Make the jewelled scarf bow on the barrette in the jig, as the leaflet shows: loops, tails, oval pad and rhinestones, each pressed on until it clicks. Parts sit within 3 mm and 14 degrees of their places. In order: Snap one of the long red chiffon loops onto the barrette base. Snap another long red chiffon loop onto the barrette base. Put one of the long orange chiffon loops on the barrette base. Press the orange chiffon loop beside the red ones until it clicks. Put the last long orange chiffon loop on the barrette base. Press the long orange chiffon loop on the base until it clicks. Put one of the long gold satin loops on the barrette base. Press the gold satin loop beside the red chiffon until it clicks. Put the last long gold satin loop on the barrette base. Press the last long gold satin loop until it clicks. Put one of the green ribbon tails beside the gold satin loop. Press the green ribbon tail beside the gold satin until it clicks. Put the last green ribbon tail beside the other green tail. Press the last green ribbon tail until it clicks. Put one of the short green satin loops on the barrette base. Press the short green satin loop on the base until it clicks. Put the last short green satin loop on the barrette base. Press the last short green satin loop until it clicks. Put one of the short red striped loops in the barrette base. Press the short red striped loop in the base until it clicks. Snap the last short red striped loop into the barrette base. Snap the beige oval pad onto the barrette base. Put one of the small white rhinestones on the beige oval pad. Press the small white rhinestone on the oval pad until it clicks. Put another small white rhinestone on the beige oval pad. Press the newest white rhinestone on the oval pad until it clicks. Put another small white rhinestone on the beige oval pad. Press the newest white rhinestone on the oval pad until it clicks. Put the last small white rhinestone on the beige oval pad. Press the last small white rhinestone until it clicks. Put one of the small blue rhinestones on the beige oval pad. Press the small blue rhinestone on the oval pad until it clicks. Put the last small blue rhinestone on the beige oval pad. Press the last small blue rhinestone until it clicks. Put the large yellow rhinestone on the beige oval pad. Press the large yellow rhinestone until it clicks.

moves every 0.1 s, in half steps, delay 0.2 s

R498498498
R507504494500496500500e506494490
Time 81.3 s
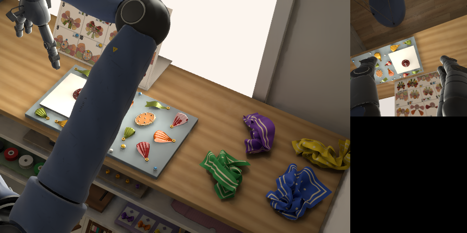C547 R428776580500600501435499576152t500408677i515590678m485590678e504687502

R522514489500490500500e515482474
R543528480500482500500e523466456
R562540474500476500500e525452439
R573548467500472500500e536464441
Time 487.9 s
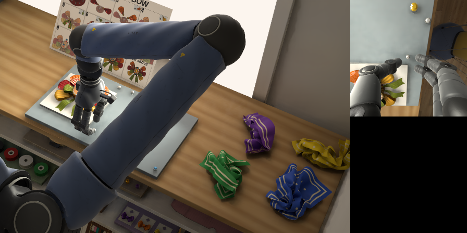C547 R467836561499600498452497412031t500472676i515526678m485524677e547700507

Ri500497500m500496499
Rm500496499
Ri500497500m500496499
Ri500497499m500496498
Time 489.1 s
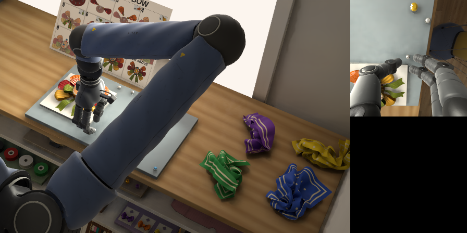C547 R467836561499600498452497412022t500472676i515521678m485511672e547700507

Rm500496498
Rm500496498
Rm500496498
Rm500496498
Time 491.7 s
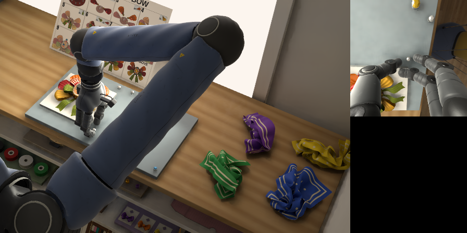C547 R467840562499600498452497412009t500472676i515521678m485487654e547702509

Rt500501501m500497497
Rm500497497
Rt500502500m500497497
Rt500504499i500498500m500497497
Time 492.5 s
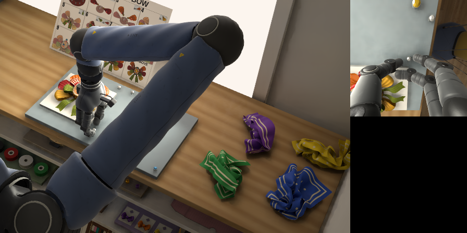C547 R467840562499600498452498412001t500476676i515519678m485480647e547702509

Rm500499498
R498498498t500502499
Rm500499498
Rt500501500
Rm500499498
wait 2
Rt500498500m500502503
hold
Rt500501500
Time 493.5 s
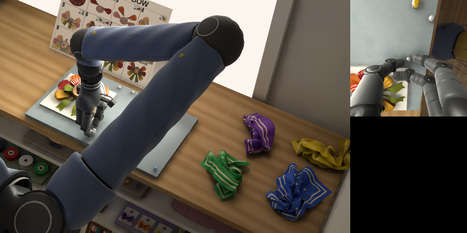C547 R467840562499600498452497412000t500478675i515519678m485478643e547702509

Rm500502503
Rm500502503
Rm500502503
Rm500503503
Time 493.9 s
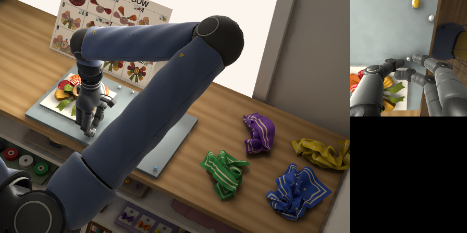C547 R467840562499600498452497412000t500479675i515519678m485481648e547702509

hold
Rm500503503
Rm500503503
hold
Rm500503503
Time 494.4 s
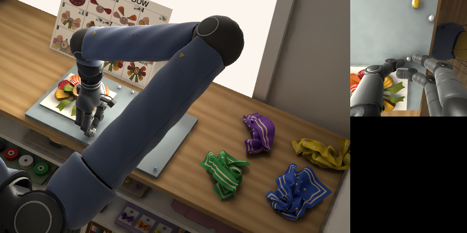C547 R467840562499600498452497412000t500479676i515519678m485484651e547702509

hold
Rt500501499m500503502
Rt500502499m500503502
Rt500503499m500503503
Rt500503499m500503502
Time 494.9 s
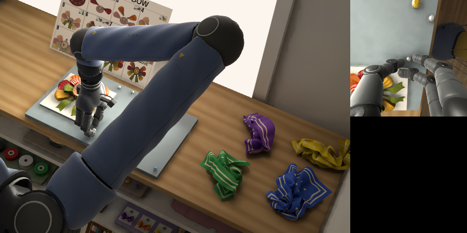C547 R467840562499600498452497412001t500480675i515519678m485488654e547702509

Rt500501500m500503502
Rt500500501m500502502
hold
Rt500499501
Rt500499501m500501501
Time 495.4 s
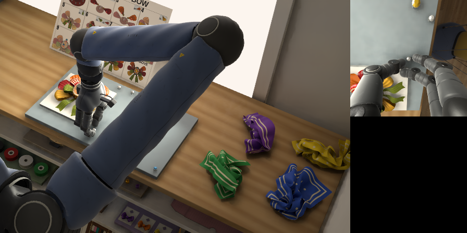C547 R467840562499600498452497412002t500481676i515519678m485491657e547702509

Rm500501501
Rt500498501
Rt500498501m500501501
Rm500501501
Rt500497501
Rm500501501
Rt500496501
hold
Rm500500501
hold
Rt500498500m500500501
Rt500499500m500501501
Rt500501500m500501501
Rm500501501
Rt500502500
Rm500500501
Rt500501500
Rm500500501
Rm500501501
Rm500501501
Rm500501501
hold
Rm500501501
hold
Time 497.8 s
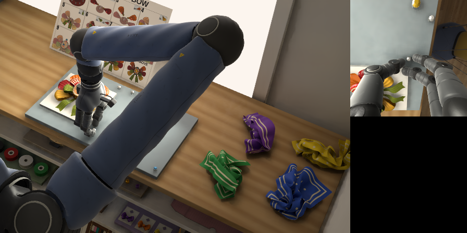C547 R467840562499600498452498412004t500480677i515519678m485495662e547702509

Rm500503502
Rm500503502
Rm500503502
Rm500503502
Rm500503502
Rt500500501m500503502
Rt500499500m500503502
Rt500499500m500503502
Rt500500499m500504502
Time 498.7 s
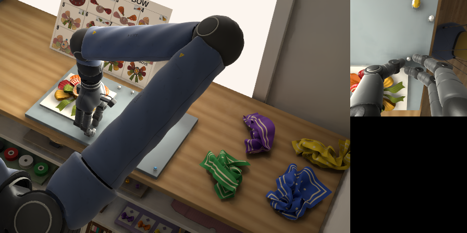C547 R467840562499600498452498412007t500480677i515519678m485500666e547702509

hold
Rm500504502
Rm500504502
Rt500501501
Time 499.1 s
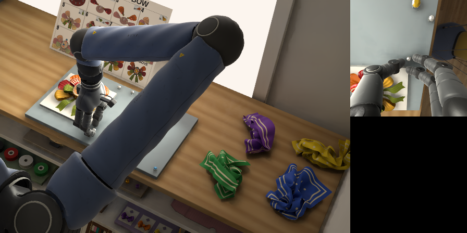C547 R467840562499600498452498412009t500480676i515519678m485504668e547702509

R498500498m500504502
hold
Rm500503502
hold
Rt500499500m500502501
Rm500502501
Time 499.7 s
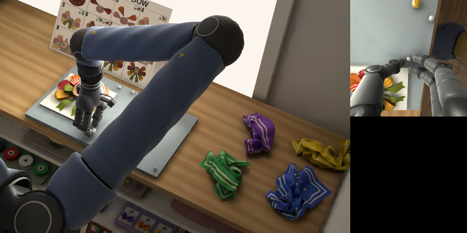C547 R467840562499600498452498412012t500481677i515519678m485510671e547702509

Rt500501500i500498500m500498500
Rt500503500m500498500
Ri500498500m500498500
Rt500502500i500497500m500498500
hold
Ri500497499
